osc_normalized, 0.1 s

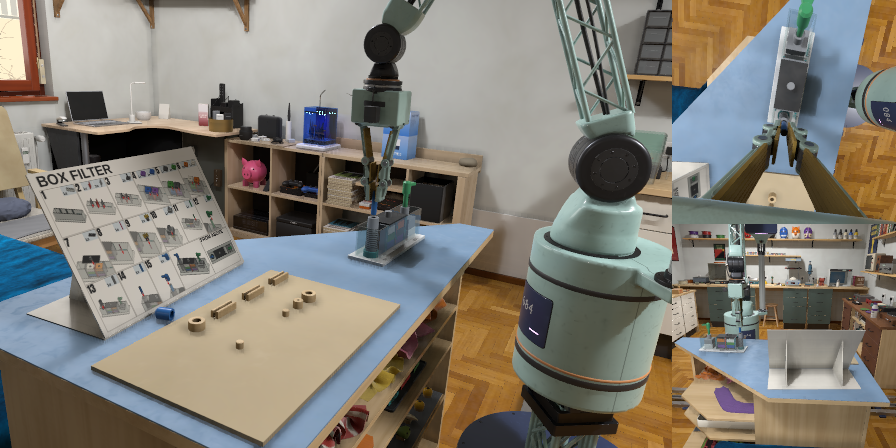R 484 -201 180, -1 0 -100, -81 58 1, 12. Base. Camera 751 1013 465, -14 -95 -29, -99 13 6

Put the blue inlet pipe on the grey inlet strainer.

[0.001, 0.000, -0.012, 0.000, 0.000, 0.000, 1.00, 0.000, 0.000, 0.000]
